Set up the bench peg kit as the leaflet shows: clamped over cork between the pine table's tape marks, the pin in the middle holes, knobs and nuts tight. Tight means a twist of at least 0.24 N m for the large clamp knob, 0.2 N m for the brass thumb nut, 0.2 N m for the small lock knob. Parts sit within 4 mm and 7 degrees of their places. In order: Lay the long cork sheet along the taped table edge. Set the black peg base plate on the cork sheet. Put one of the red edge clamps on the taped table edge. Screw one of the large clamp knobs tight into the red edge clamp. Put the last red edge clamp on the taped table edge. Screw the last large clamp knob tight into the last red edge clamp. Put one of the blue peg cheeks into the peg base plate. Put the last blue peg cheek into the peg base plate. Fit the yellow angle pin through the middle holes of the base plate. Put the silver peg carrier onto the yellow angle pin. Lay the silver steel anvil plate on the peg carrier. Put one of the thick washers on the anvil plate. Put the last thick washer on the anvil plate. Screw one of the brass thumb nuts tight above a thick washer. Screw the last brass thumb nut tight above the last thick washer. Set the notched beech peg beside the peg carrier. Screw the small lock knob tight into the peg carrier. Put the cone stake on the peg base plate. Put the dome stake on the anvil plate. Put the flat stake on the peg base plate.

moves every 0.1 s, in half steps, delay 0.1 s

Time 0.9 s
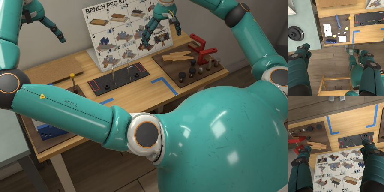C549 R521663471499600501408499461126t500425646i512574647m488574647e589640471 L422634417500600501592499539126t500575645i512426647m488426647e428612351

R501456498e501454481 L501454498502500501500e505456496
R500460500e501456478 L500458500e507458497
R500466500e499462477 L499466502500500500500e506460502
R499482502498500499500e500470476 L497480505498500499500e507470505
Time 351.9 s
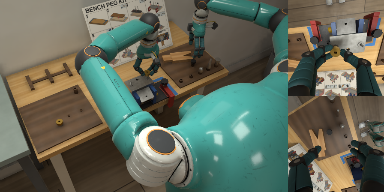C549 R560697493500600500518500402076t500453646i512546647m488546647e629641463 L508699453503600500408502462016t500518645i512484647m488485646e466631392

L500510500
L500510500
L500508500
L500508500
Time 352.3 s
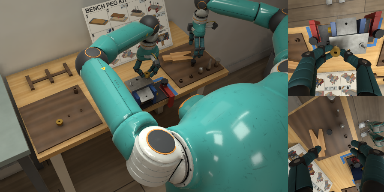C549 R560697493500600500518500402076t500453646i512546647m488546647e629641463 L508702453502600500408502462016t500518645i512484647m488485646e466632392

hold
hold
L500500500
hold
hold
Lm500509497
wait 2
L499500502500544500500
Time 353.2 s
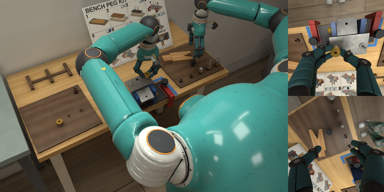C549 R560697493500600500518500402076t500453646i512546647m488546647e629641463 L509702453502600500408502462016t500518645i512484646m488485646e466632392

L499500502500590500500
L500500503500604500500
L500500503500604500500
L500500503502606501500
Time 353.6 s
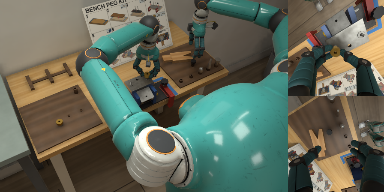C549 R560697493500600500518500402076t500453646i512546647m488546647e629641463 L509702454503600499401503513016t500517645i512484646m488485646e466633392

L500500503502604501500
L502500501500604500500
L502500501499606502500
L502500501500606500500
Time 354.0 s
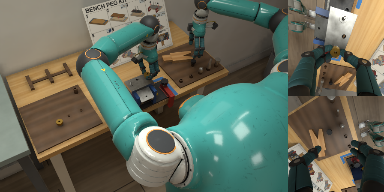C549 R560697493500600500518500402076t500453646i512546647m488546647e629641463 L509702454503600500432502573016t500517645i512484646m488485646e467634392

L502500501500604500500
L502500501502606501500
L502500501502606501500
L502500501500604500500
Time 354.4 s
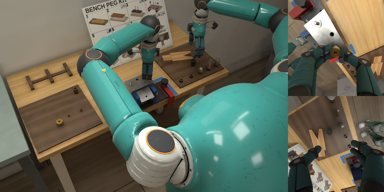C549 R560697493500600500518500402076t500453646i512546647m488546647e629641463 L509702454502600500515500599016t500517645i512484646m488484646e467634392

L503500500500606500500
L501500498500604500500
L501500498500606500500
L500500500500606500500
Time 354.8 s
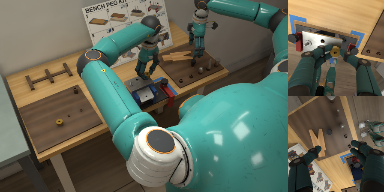C549 R560697493500600500518500402076t500453646i512546647m488546647e629641463 L509702454502600500581498559016t500517645i512484646m488484646e467635392

L500500500500606500500
L500500500500604500500
L500500500500606500500
L500500500500606500500
